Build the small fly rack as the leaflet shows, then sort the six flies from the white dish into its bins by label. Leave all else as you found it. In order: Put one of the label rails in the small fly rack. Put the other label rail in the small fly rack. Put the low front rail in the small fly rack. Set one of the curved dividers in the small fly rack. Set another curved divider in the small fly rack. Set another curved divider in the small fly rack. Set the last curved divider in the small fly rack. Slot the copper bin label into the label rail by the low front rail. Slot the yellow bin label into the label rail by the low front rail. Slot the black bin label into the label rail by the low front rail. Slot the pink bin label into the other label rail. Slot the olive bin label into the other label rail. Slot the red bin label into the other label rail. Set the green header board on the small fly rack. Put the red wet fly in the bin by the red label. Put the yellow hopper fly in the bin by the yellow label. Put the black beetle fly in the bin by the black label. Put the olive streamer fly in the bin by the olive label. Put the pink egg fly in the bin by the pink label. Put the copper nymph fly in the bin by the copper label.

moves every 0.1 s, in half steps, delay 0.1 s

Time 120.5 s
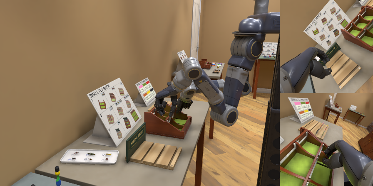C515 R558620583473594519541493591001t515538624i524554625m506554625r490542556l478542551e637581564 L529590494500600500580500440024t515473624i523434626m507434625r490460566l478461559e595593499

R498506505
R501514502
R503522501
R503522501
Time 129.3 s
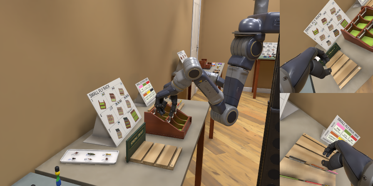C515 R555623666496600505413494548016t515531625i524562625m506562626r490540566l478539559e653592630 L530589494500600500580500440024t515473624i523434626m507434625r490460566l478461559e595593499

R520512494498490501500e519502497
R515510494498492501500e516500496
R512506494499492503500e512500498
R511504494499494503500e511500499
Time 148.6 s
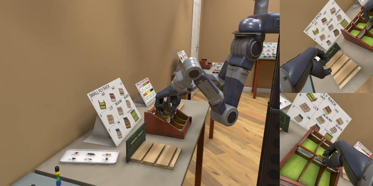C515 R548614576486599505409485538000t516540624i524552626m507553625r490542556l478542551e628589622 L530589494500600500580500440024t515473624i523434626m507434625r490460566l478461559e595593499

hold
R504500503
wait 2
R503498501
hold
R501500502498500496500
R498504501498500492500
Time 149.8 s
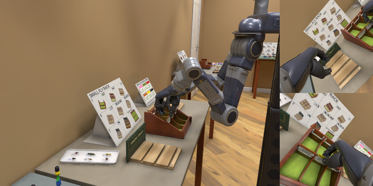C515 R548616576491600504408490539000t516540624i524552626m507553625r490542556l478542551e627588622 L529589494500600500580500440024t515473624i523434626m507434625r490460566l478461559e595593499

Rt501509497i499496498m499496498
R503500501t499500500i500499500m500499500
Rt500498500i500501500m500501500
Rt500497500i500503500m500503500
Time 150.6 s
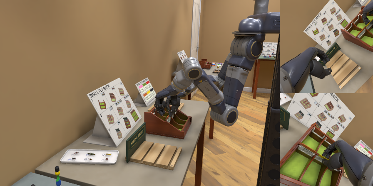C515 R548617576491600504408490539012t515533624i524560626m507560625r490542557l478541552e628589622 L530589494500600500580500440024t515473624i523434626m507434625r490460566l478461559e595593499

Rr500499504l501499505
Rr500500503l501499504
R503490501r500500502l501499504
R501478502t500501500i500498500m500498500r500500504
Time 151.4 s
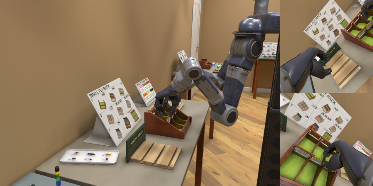C515 R548610580491599504408490539015t515532624i524562625m506563625r490540566l479539559e627588624 L530590494500600500580500440024t515473624i523434626m507434625r490460566l478461559e595593499

R510494601t500499500i500501500m500500501r500500501l501500500
R510498601m500501501r500500501
R509500599499500498500t499495502m500502501l500500501e553508511
R509500599e545504513
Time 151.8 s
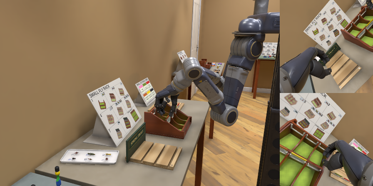C515 R550608601492600503408491538013t515533623i524561625m506561625r490540566l479539559e640591627 L530589494500600500580500440024t515473624i523434626m507434625r490460566l478461559e595593499

R509500599e539504509
R509502599500498500500
R509506599
R508510597
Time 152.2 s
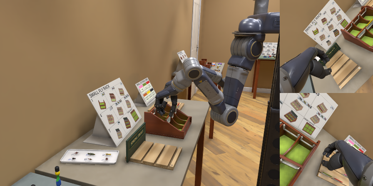C515 R551608623493600502408492537016t515531625i524562625m506562625r490540566l479539559e649592629 L530589494500600500580500440024t515473624i523434626m507434625r490460566l478461559e595593499

R508524588
R509542577501500497500
R506560546e519504493
R503568514e517508477
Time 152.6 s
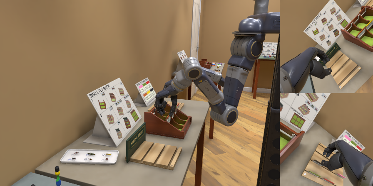C515 R553616644494600502407494537016t515531625i524562625m506562625r490540566l478539559e655592629 L530589494500600500580500440024t515473624i523434626m507434625r490460566l478461559e595593499

R502558499e514508475
R503538496501500502500e507504483
R503518496
R502504499
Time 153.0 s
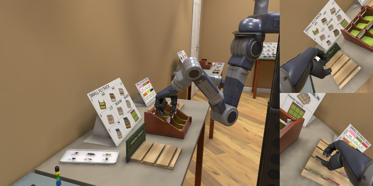C515 R553627644494600503407493537016t515531625i524562625m506562625r490540566l478539559e657594625 L530589494500600500580500440024t515473624i523434626m507434625r490460566l478461559e595593499

hold
hold
R501508502
R501516502
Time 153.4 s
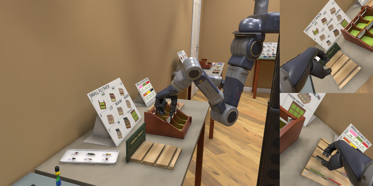C515 R553627644493600503407493537016t515531625i524562625m506562625r490540566l478539559e657594625 L530589494500600500580500440024t515473624i523434626m507434625r490460566l478461559e595593499

R501520502
R502518504t500506500i500496500m500495500
R501512502t500507500i500495500
R503506501i500495500m500495500
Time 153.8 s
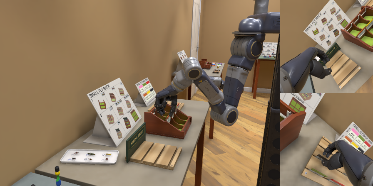C515 R552632645493600503407493537011t515534625i524560625m506560626r490540566l478539559e657594624 L530589494500600500580500440024t515473624i523434626m507434625r490460566l478461559e595593499

Rt500506500i500495500m500494500
Rt500505500i500495500m500495500
Rt500505500i500495500m500494500
Rt500505498i499498499m500498498
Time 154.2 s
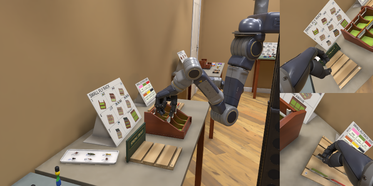C515 R552632645493600503407493537000t515539625i524554626m507554626r490540566l478539559e657594623 L530589494500600500580500440024t515473624i523434626m507434625r490460566l478461559e595593499

Rt501512496i499496498m499495497r500500498l500500498
Rt502518493i498494497m499493496r500500497l501500497
R500498500t502519493i498493497m499491496
R502488499i498492497r500500497l501501497
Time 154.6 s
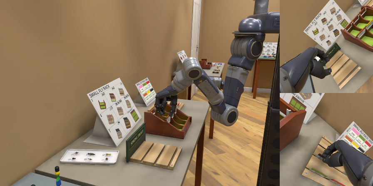C515 R552632645494600503407493537000t515541625i523554625m506554626r490540563l479539557e657594624 L530589494500600500580500440024t515473624i523434626m507434625r490460566l478461559e595593499

R503474501m499491495r500500497
R503454501l500500498
R502438499r500500497l500500498
R503422494
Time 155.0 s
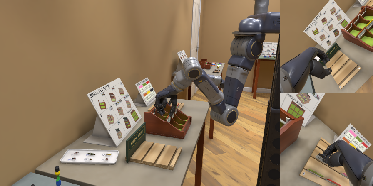C515 R552625645493600503407493537000t515542625i524554625m506554625r490540561l479540555e656593625 L530589494500600500580500440024t515473624i523434626m507434625r490460566l478461559e595593499

R506412481501500502500r500501497l500501498e483488536
R506424452502500504500
R509444423502500504500
R510464407501500506500r500501498l500501499
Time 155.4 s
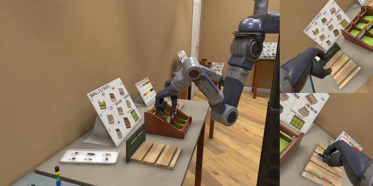C515 R553608637491600504408491537000t515542625i524554625m506554625r490541558l478541552e653592630 L530589494500600500580500440024t515473624i523434626m507434625r490460566l478461559e595593499

R510478402501500506500
R511484400503500505500
R511488400503500505500r499502499l500501499e490504485
R511492400503500505500e485500492
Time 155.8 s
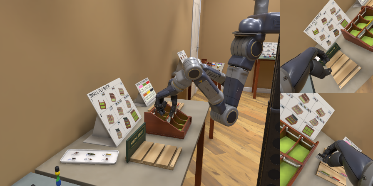C515 R555603616487599506408486537000t515542625i524554625m506554625r490542556l478542551e652594624 L530589494500600500580500440024t515473624i523434626m507434625r490460566l478461559e595593499

R511496404504500507500e478500493
R510510416501500506500e486502490
R509524435500500504500
R507528465
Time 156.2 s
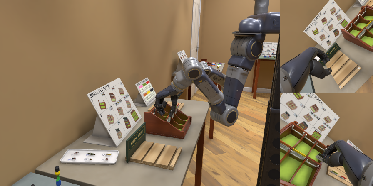C515 R557605594482598508409480537000t515542625i524554625m506554625r490543556l478542551e649594620 L530589494500600500580500440024t515473624i523434626m507434625r490460566l478461559e595593499

R504526491
R503514501
hold
hold
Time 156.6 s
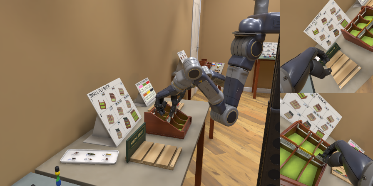C515 R557608593482598507409480537000t515542625i524554625m506554625r490543556l478542551e652595618 L530589494500600500580500440024t515473624i523434626m507434625r490460566l478461559e595593499

R507514505499494503500
R508520507499492507500
R505512504
R501508502502498504500
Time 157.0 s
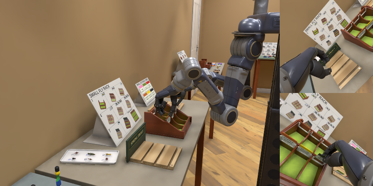C515 R557611594479598506409478534000t515542625i524554625m506554625r490543556l478542551e661596606 L530589494500600500580500440024t515473624i523434626m507434625r490460566l478461559e595593499

R496508505
R494506505500500500500
R497508506498500496500t501517493m500492496
R498512505496500493500e470500554
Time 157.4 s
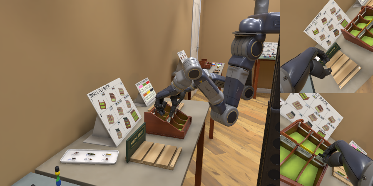C515 R556612594478597506408477533000t515542625i524555626m506553625r490543556l478542551e662596604 L530590494500600500580500440024t515473624i523434626m507434625r490460566l478461559e595593499

R498514505496500488500e462496561
R499514507495502487500t500516493i498490496e461494554
Re476496533
Rt498514494i498490496m499491496
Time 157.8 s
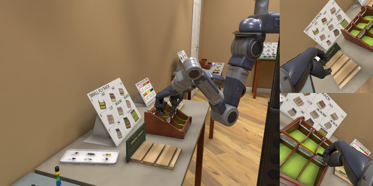C515 R555614594486599504407485534000t516544624i524555626m506554625r490543556l478542551e654595617 L529590494500600500580500440024t515473624i523434626m507434625r490460566l478461559e595593499

hold
hold
R504492503
R504482503
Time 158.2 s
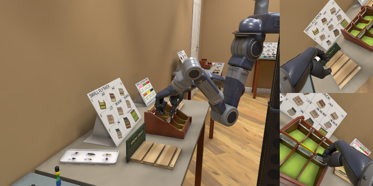C515 R556614595486599504407485534000t516543624i524555626m506554626r490543556l478542551e653595618 L530589494500600500580500440024t515473624i523434626m507434625r490460566l478461559e595593499

R504476503496498505500
R505476502493498508500
R512486501490498512500
R511494499488496515500e578502355
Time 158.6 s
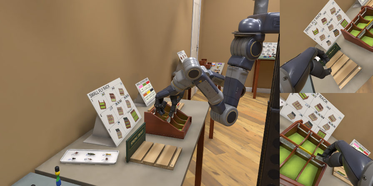C515 R556610595481598499407482533000t516542624i524555626m506554626r490543556l478542551e659596610 L529589494500600500580500440024t515473624i523434626m507434625r490460566l478461559e595593499

R509496500487498518500
R513504502486498521500
R513508504485496524500
R513508507486496521500
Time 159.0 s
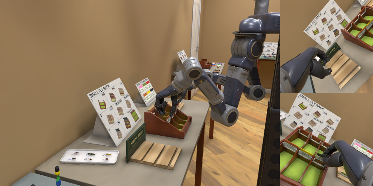C515 R558610594466593487410472533000t516542624i524555626m506554626r490543556l478542551e673591583 L530589494500600500580500440024t515473624i523434626m507434625r490460566l478461559e595593499

R509504509490498516500
R507500505494500510500
hold
Rt498515494
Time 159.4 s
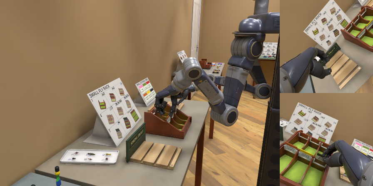C515 R559610595459590482412467534000t516542624i524555626m506554626r490543556l478542551e677589580 L530589494500600500580500440024t515473624i523434626m507434625r490460566l478461559e595593499

hold
hold
hold
R501500497502504495500
R497500495504508491500
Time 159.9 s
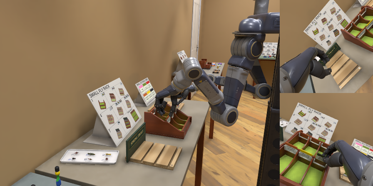C515 R559610595460590483412467535000t515542624i524555625m506554626r490543556l478542551e677589580 L530589494500600500580500440024t515473624i523434626m507434625r490460566l478461559e595593499

R497504499
R496508502
R496508505
R496504505
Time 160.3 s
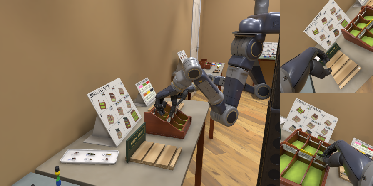C515 R557612595463592486412470537000t515542624i524555625m506554626r490543556l478542551e675590581 L530589494500600500580500440024t515473624i523434626m507434625r490460566l478461559e595593499

R497504504498502496500
R499506503496502493500
R498508501497500490500
R498508501496498488500
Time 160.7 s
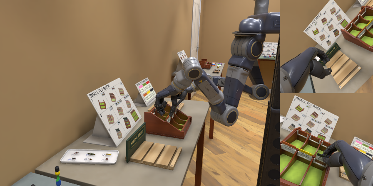C515 R557613595465592485412473538000t515542624i524555625m506554626r490543556l478542551e673591582 L530589494500600500580500440024t515473624i523434626m507434625r490460566l478461559e595593499

hold
Rt497514494m500490495
hold
hold
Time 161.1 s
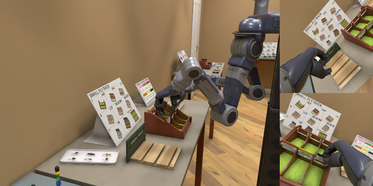C515 R556614595470594483410478538000t515542624i524555625m506554626r490543556l478542551e670593586 L530589494500600500580500440024t515473624i523434626m507434625r490460566l478461559e595593499

R504504503499502498500
R502512504498502496500
R501514502
R503514501
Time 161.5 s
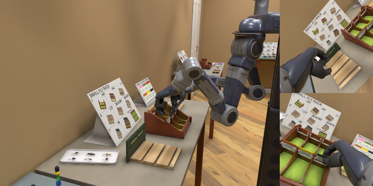C515 R556615595471594482410480539000t515541624i524554625m508553626r490543556l478542551e670593586 L530589494500600500580500440024t515473624i523434626m507434625r490460566l478461559e595593499

R503512501
R503508501t498512496i498494498m498493497
R503506501499500498500t499504499i499498499m499498499
Rt500499500i500501500m500501500
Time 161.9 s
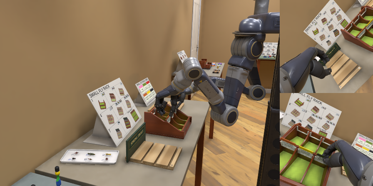C515 R556617595471594482410479539000t515541624i523554625m507553625r490543556l478542551e670593586 L530589494500600500580500440024t515473624i523434626m507434625r490460566l478461559e595593499

Rt500498500i501502500m501502500
Rt500497500i500503500m501504501
Rt500496500i500504500m501505501
Rt500491500i500509500m501513501r500498504l501498503
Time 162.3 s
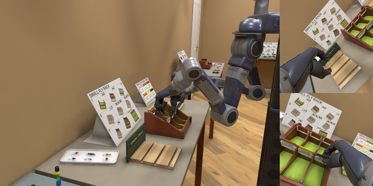C515 R556617595471594482410480539001t515538625i524556625m508554624r490543556l478542551e670593586 L530590494500600500580500440024t515473624i523434626m507434625r490460566l478461559e595593499

Ri500507500m499514501l501497504
Rm499513501r500498507l500499504
Rm498502500r500500504l501498503
Rm499497500r500500502l501498503
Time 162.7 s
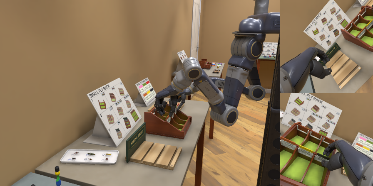C515 R556618595472594482410481539021t515530625i524564625m507568625r490541560l478540554e670593586 L529589494500600500580500440024t515473624i523434626m507434625r490460566l478461559e595593499

Rr500500502l501499503
Rr500500502
Rm500499500r500500502
R503494501r500500502l500500501
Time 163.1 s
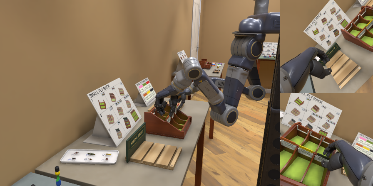C515 R556618595472594482410481539020t515529625i524564625m506565625r490541564l479539558e670593586 L530589494500600500580500440024t515473624i523434626m507434625r490460566l478461559e595593499

R503484501l500500501
R502472508t500502500r500499501
R507464526502500499500t501507498i500497499m500497499r500499500
R512466548503500496500t500502500i500499500m500499500e483506520
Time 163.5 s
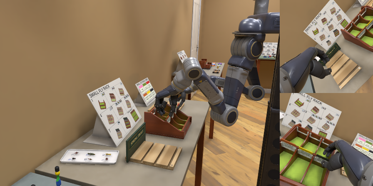C515 R556615596472594482410480539020t515530625i524564625m506565625r490541566l478539559e669593587 L530589494500600500580500440024t515473624i523434626m507434625r490460566l478461559e595593499

R515482576504502495500t501507498i500497499m500497499r500500499l500500499
R516498595505502493500t501511497i499495499m500495498r500500497l501500497
R516506600507500492500t500497501i500500501m500500501r500500501l500500501
R513510599507500492500m500501501
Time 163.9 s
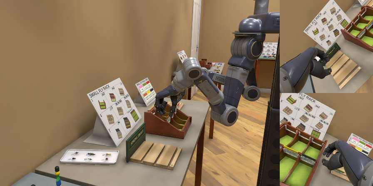C515 R559611611475596485410483539008t516538623i523561624m506561624r490540564l478539558e666595592 L530589494500600500580500440024t515473624i523434626m507434625r490460566l478461559e595593499

R512512597508500494500r500500502l500500502
R514512596508500494500
R514508596507500492500
R514506596507500492500
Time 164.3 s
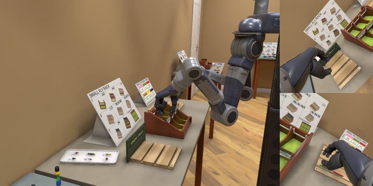C515 R562613633481598491409486538016t515531625i524562626m506562625r490540566l478539560e662596600 L530589494500600500580500440024t515473624i523434626m507434625r490460566l478461559e595593499

R512510597508500494500
R512514597508502494500
R515514598505502493500e492492563
R515514598505500493500e494490566
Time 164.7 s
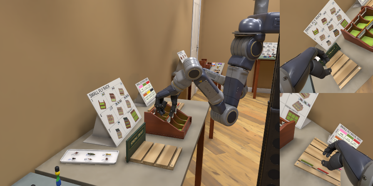C515 R564616655487599496408489537016t515531625i524562626m506562625r490540566l478539560e658596612 L530589494500600500580500440024t515473624i523434626m507434625r490460566l478461559e595593499

R514516596508500494500e493488560
R511520587508500494500
R511532569506500495500
R508538545
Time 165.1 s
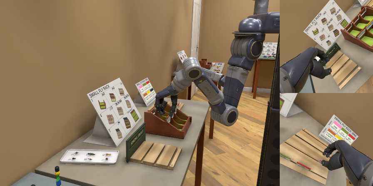C515 R567620676492600501407493537016t515531625i524562626m506562625r490540566l478539560e656593626 L530589494500600500580500440024t515473624i523434626m507434625r490460566l478461559e595593499

R505534522
R503522505503502501500
R503510496
hold
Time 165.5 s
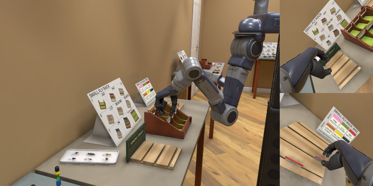C515 R568628683493600503407493537016t515531625i524562626m506562625r490540566l478539560e656593627 L530589494500600500580500440024t515473624i523434626m507434625r490460566l478461559e595593499

hold
hold
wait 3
R501498497
hold
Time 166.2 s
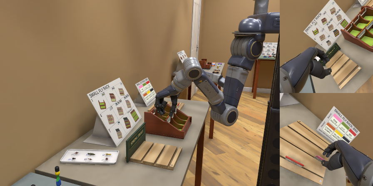C515 R568628682493600503408493537016t515531625i524562626m506562625r490540566l478539560e656593627 L530589494500600500580500440024t515473624i523434626m507434625r490460566l478461559e595593499

hold
hold
R503508501
R503516501
R503518501499498498500
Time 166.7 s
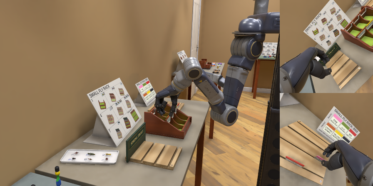C515 R568628682493600503407493537016t515531625i524562626m506562625r490540566l478539560e656593627 L530589494500600500580500440024t515473624i523434626m507434625r490460566l478461559e595593499

R502516499t500506499i500494499m500496500
R502510499
R502506499t500506500i500494500m500495500
Rt500504500i500496500m500495500
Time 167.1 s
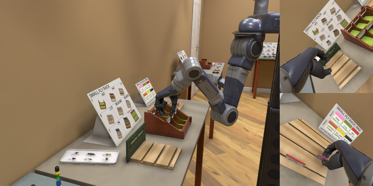C515 R568632682494600502407494536008t515535624i524558625m506559625r490540566l478539560e656593627 L530589494500600500580500440024t515473624i523434626m507434625r490460566l478461559e595593499

Rt500503500i500495500m500495500
Rt500504500i500495500m500495500
Rm500496500
Rt500506498i499498499m500498499r500500499
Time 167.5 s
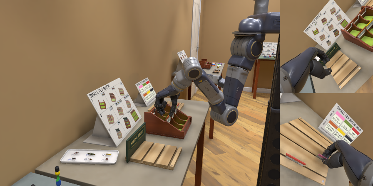C515 R568632683494600502407494536000t515538625i524553626m506554625r490540566l478539560e656593627 L530589494500600500580500440024t515473624i523434626m507434625r490460566l478461559e595593499

Rt501513495i498495497m499496497r500500497l501501498
R502496499t502518492i498493496m499494495
R502486499t502516493r500500497l501501497
R504472500i498491496m500492496r500500497
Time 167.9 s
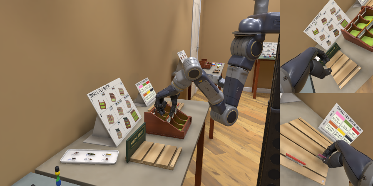C515 R568632682494600502407494536000t515541624i524553625m506553625r490540564l479539558e656593627 L530589494500600500580500440024t515473624i523434626m507434625r490460566l478461559e595593499

R502450499l500500498
R500428500i498491497r500500497l500500498
R500408496
R498398488r500501497l500501498e494484539
